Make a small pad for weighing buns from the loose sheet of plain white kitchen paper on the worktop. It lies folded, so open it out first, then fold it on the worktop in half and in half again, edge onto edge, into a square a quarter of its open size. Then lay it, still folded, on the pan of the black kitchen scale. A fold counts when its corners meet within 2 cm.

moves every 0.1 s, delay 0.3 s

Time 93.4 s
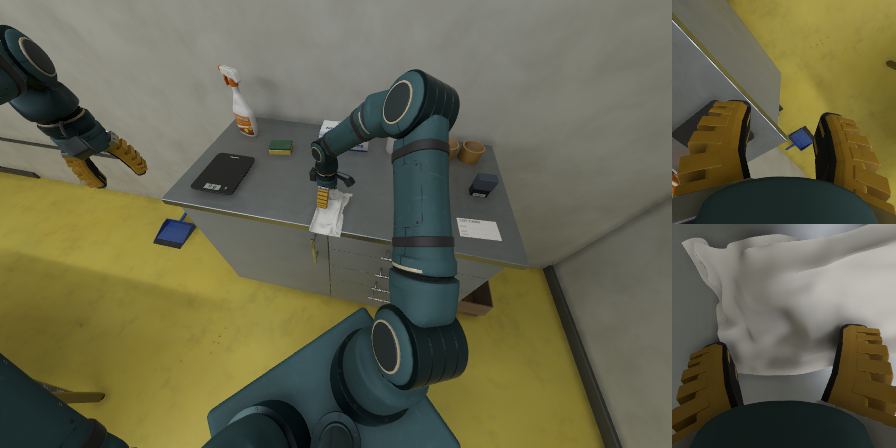C553 R494651393500600500469500405072e535548342 L390579339500600500416500445051e422527261

R500478495502500500500
R499475488505499499492
R498481474510498497500
R498491462514497496493
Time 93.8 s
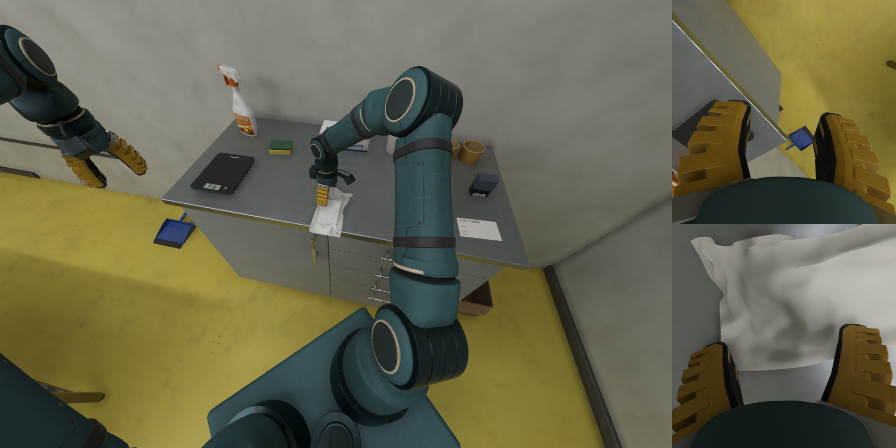C553 R494647393500600500469500405071e535547341 L390579339500600500416500445051e422527260

R497496456516496496500
R497498455517496495492
R497498456516497495500
R497498454517497495492e482481473
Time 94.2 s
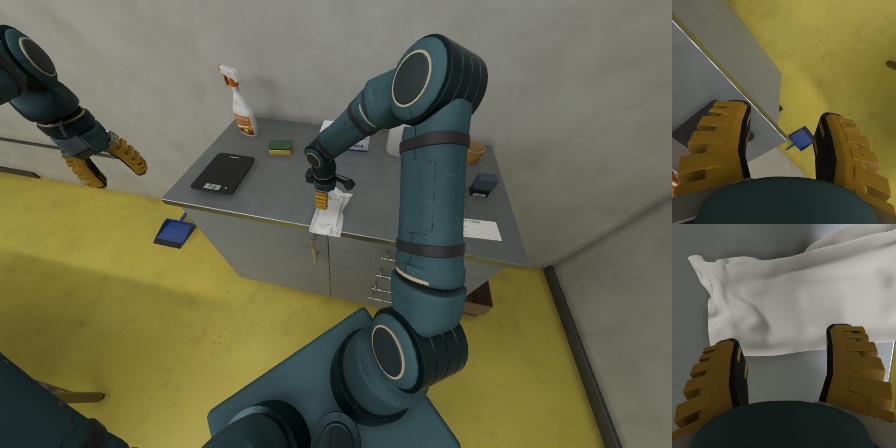C553 R493641381504599517472517405060e535535331 L391579339500600500416500445051e422527261

R498498455517497495500
R498499458516497496494
R497499466514497497500
R497499476510498498500
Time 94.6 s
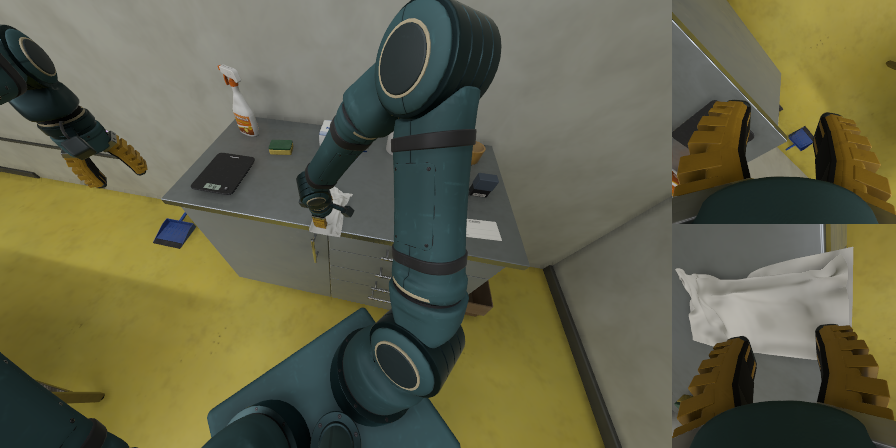C553 R492640361509591540480541411049e527525318 L391579339500600500416500445051e422527261

R499499487505499499500
hold
hold
hold
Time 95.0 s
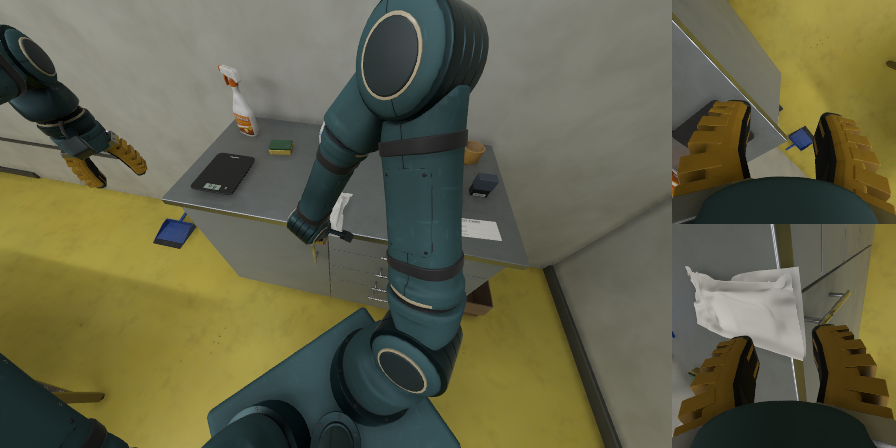C553 R491639348510582556485557419045e522522314 L391579339500600500416500445051e422527261

R500509504
R501516508
R502520510
R502519510
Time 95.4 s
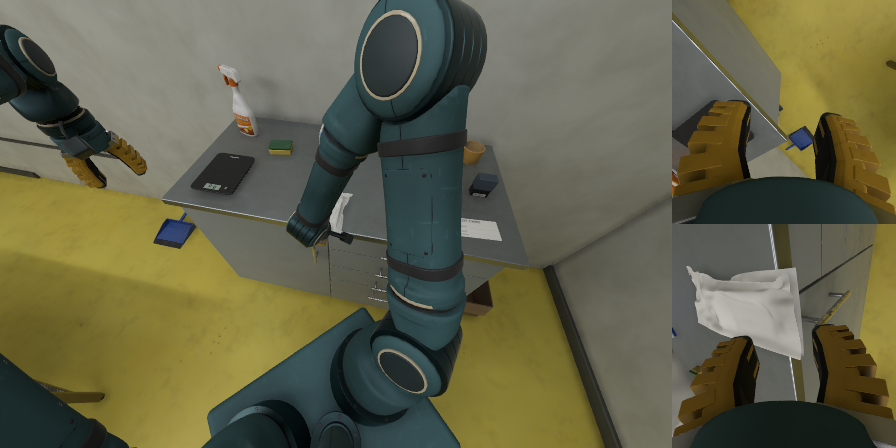C553 R491639348510582556485557419045e521522314 L390579339500600500416500445051e422527261

R502518510
R502517509
R501511506
hold
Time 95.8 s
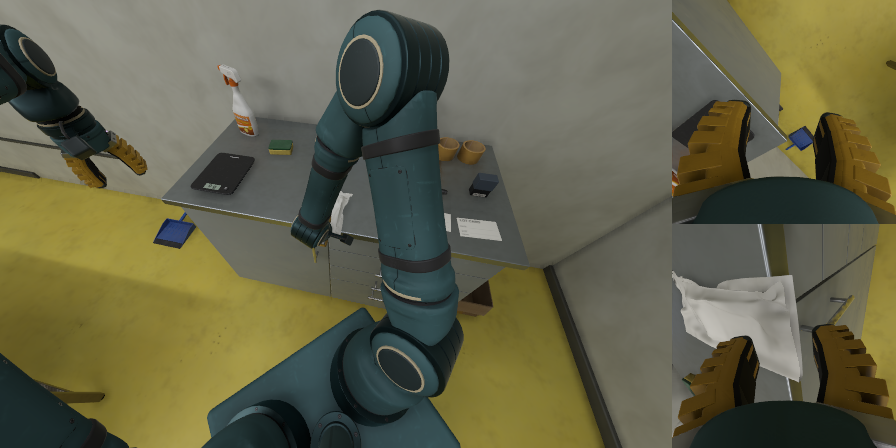C553 R492648352510582556485557419045e516527320 L391579339500600500416500445051e422527261

hold
R500500499500500500460
R500500500500500500460
R500500500500500500460
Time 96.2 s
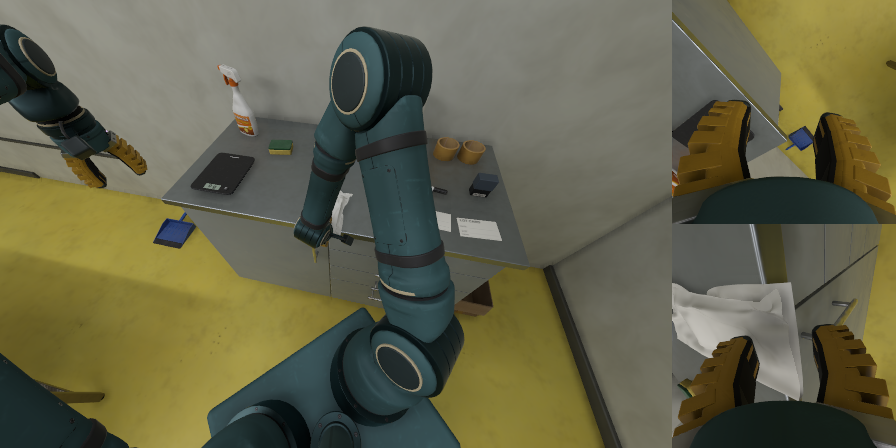C553 R493651354510582556485557419045e514531324 L390579339500600500416500445051e422527261

R500500500500500500460
hold
R500500500
hold
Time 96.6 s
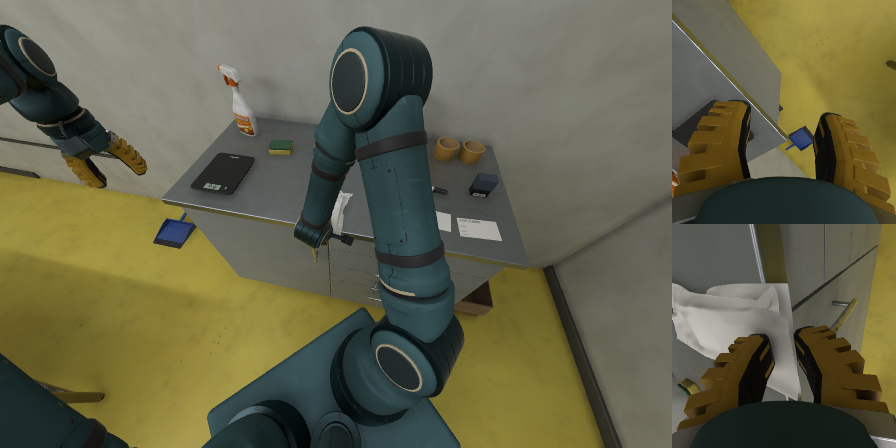C553 R493651354510582556485557419009e514531324 L390579339500600500416500445051e422527261

hold
hold
hold
hold
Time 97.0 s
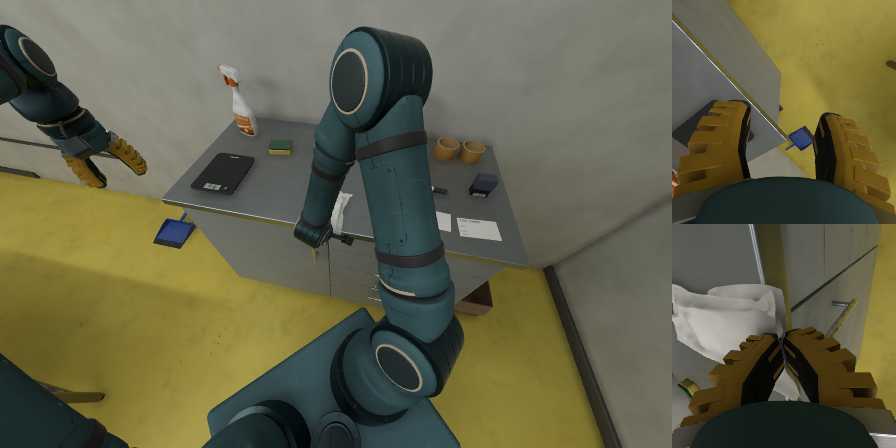C553 R493651354510582556485557419001e514531324 L390579339500600500416500445051e422527261

R500499501
R501491503494500500500
R503482506488501501500
R503477509485501503500
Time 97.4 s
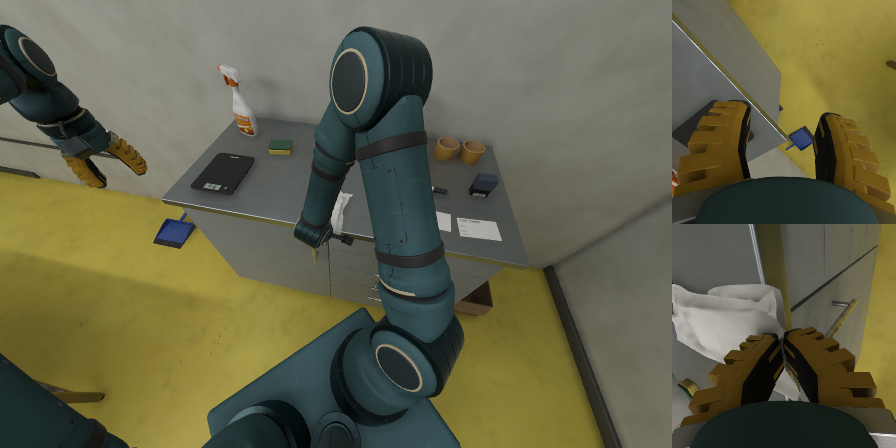C553 R493651354510582556485557419001e514531324 L391579339500600500416500445051e422527261

R503478511484501504500
R502479513484501504500e533493495
R502481514483501504500e536500503
R504482514482502504500e533505508
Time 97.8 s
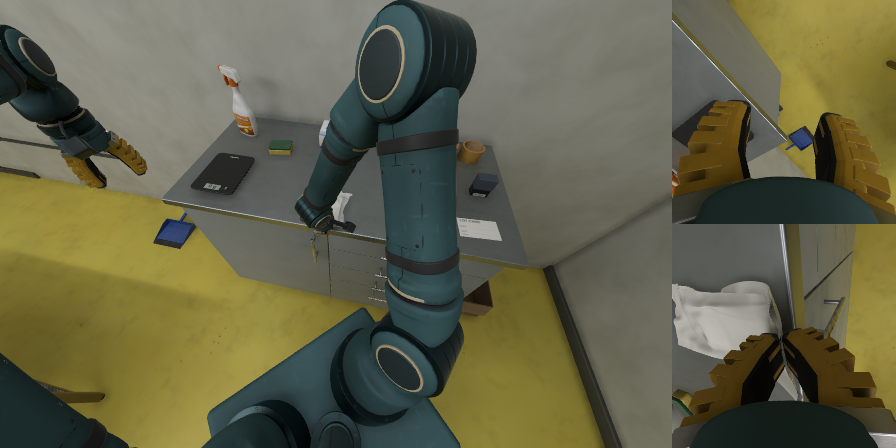C553 R494644357509590542483543411001e522526319 L390579339500600500416500445051e422527261

R505482516480503505500
R505483519477503505500
R505486521475503506500
R505490523474503507500
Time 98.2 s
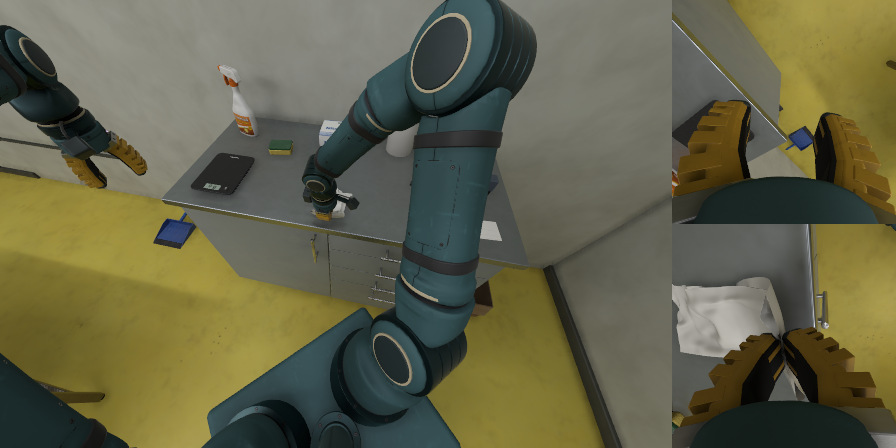C553 R495636363504598518478518404001e535525318 L390579339500600500416500445051e422527261

R506493523475503508500
R506497524475504508500
R507501525475504508500
R507507526475504508500
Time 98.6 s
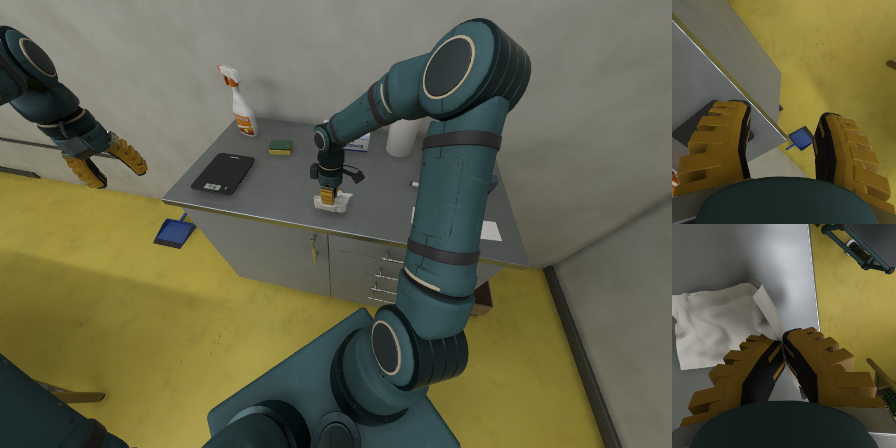C553 R497630372495598483473482405001e542531326 L390579339500600500416500445051e422527261

R507512527475505509500
R507517527476505508500
R507520526478504508500
R506520520483503506500
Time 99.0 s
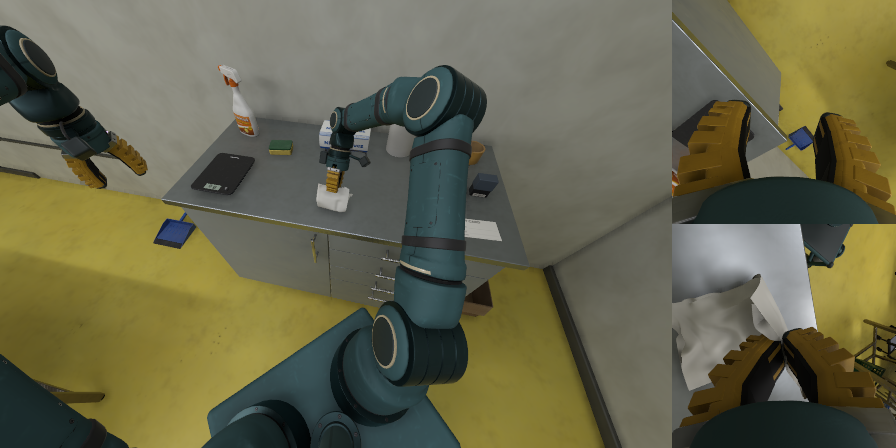C553 R500631383482585450473447420001e544547340 L390579339500600500416500445051e422527260

R504516513488502504500
R501509506493501502500
hold
hold
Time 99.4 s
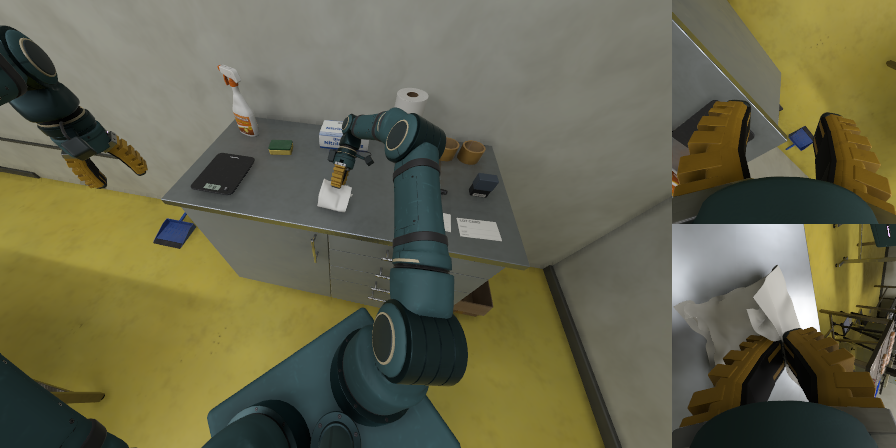C553 R503638393471565430476424440001e542571353 L391579339500600500416500445051e422527260

hold
hold
hold
hold
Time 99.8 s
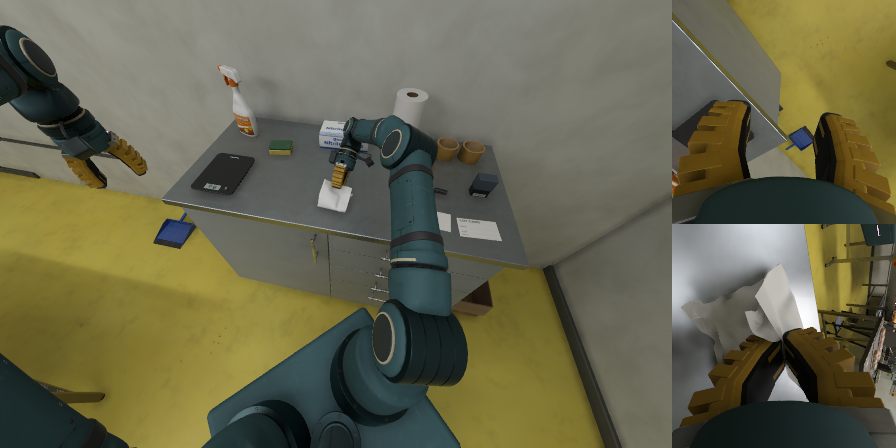C553 R503639394469561427476421443001e541577355 L390579339500600500416500445051e422527261

hold
hold
hold
hold
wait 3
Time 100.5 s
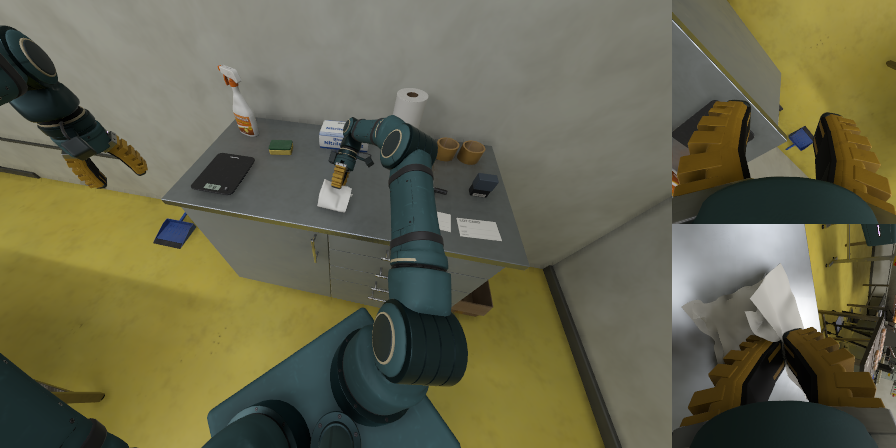C553 R503639394470561427476421443001e541577355 L390579339500600500416500445051e422527261

hold
hold
R501504504
R503509509499500501500
R503512511498500501500
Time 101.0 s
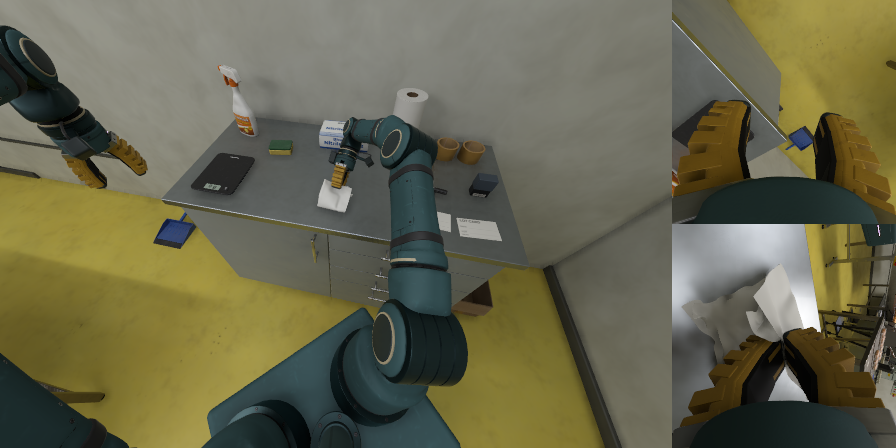C553 R503639394470561427476421443001e540577355 L390579339500600500416500445051e422527261

R503511509498500501500
R501509507
R501508505499500500500
R501505503
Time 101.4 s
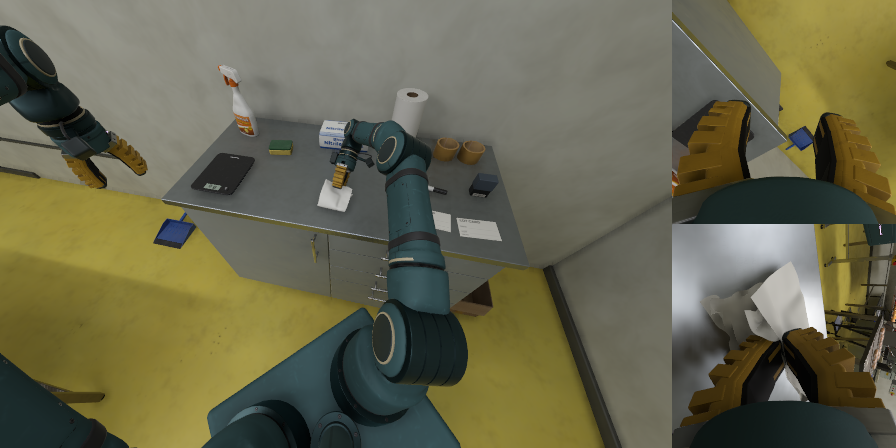C553 R504642397469560426477420444001e539583356 L390579339500600500416500445051e422527260

hold
R500500500
hold
hold
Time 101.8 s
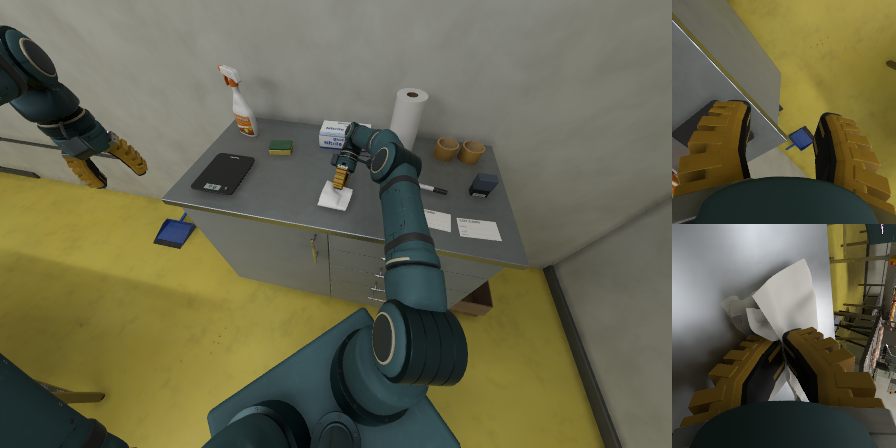C553 R504646399469559425477419446001e537590357 L390579339500600500416500445051e422527260

hold
hold
hold
hold
hold
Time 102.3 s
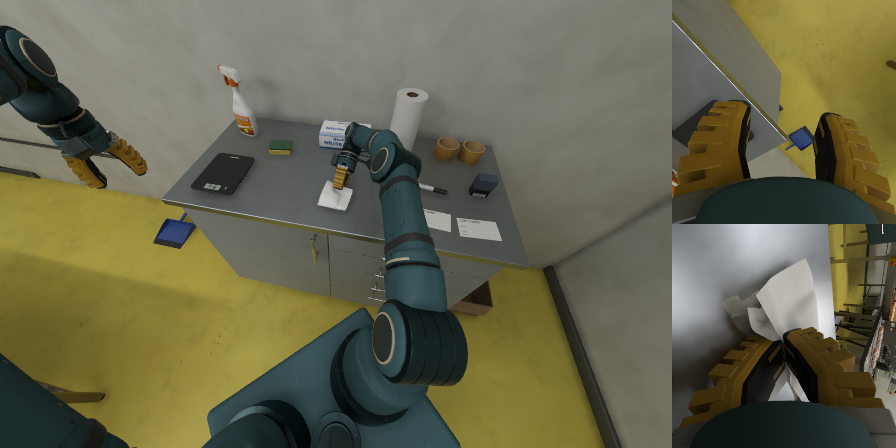C553 R504646399469559425477419446001e537590357 L390579339500600500416500445051e422527261

hold
hold
hold
hold
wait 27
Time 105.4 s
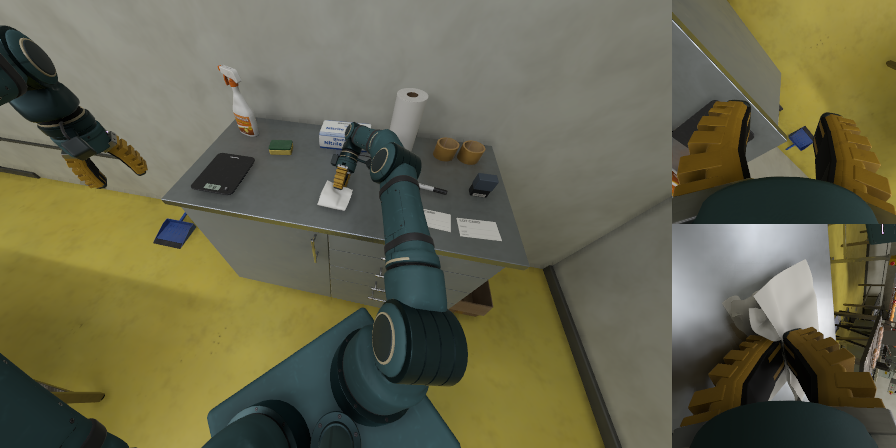C553 R504646399469559425477419446001e537590357 L390579339500600500416500445051e422527261

hold
hold
R500500500500500500513
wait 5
R501498502501500500500
R502494506504500499500
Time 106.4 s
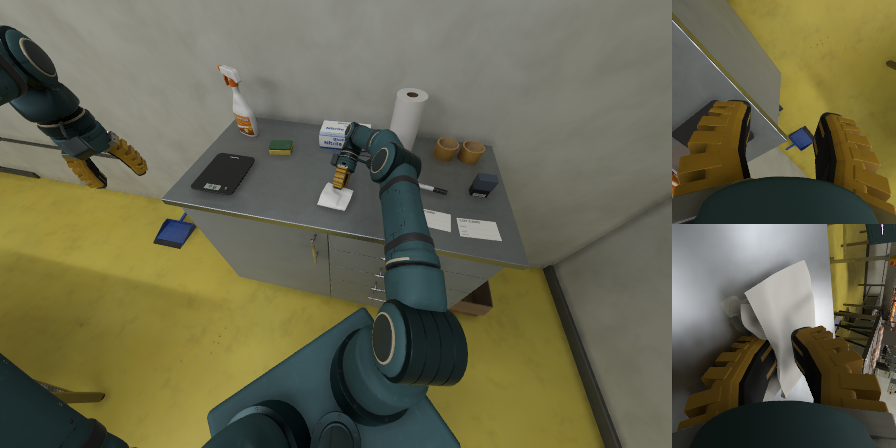C553 R504646399469559425477419446015e537590357 L390579339500600500416500445051e422527261

R503490508510502495503
R503485507517506491500
R503483504522510488512
R501483500525515485500
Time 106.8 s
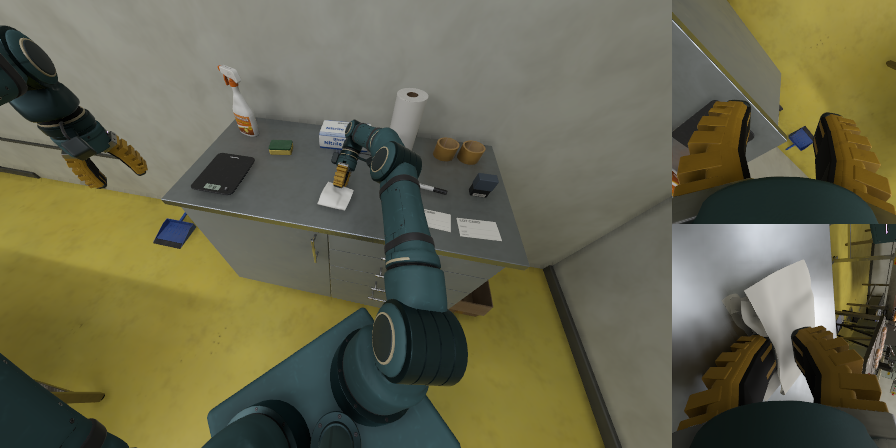C553 R505644401469562428476422443016e537589357 L390579339500600500416500445051e422527260

R500487497522520484506
R499490495518524484500
R498494494512528485504
R497496494507532487500
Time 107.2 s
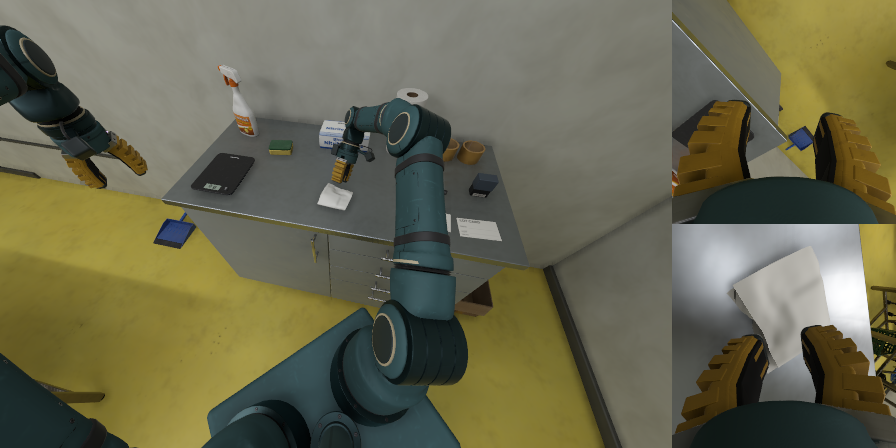C553 R505638402474586457452449428035e541566351 L390579339500600500416500445051e422527261

R497497494504534489504
R498498494503533490500
R498498493503533490504
R498498493503533490500
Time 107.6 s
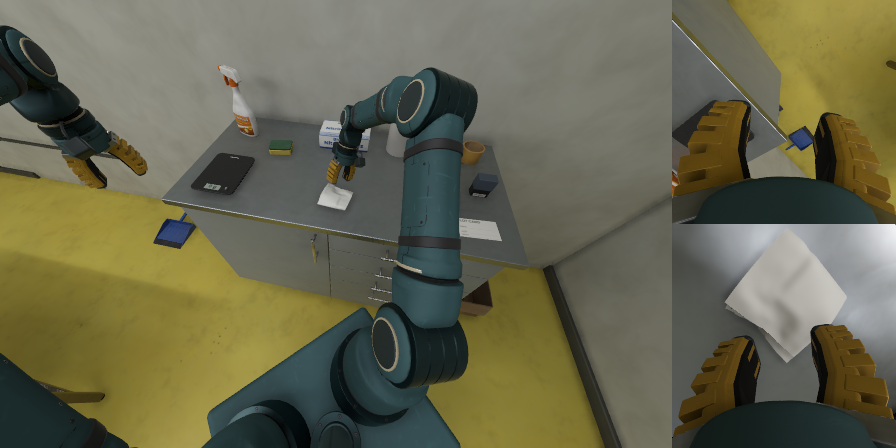C553 R505635399480596481417473451048e541547341 L391579339500600500416500445051e422527261

R497498493503534489504
R497498493503535489500
R498499494503531491500
R498499496502523493500
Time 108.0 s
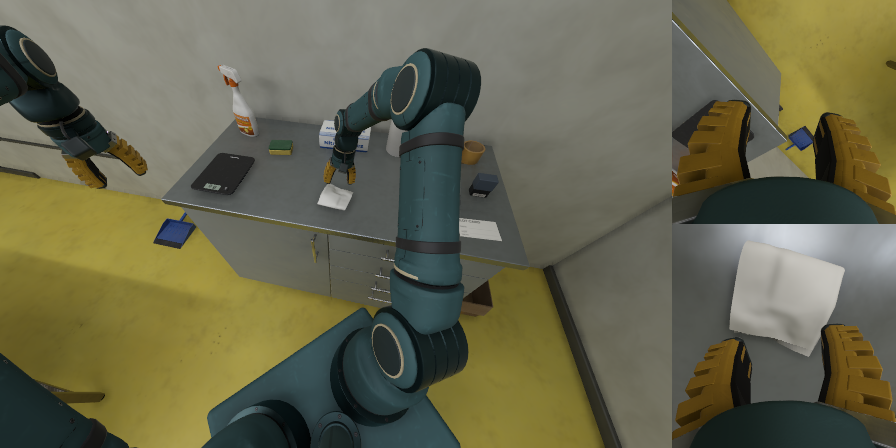C553 R504634396488599494401488495059e536539335 L390579339500600500416500445051e422527261

R499499498501515495500
hold
hold
hold
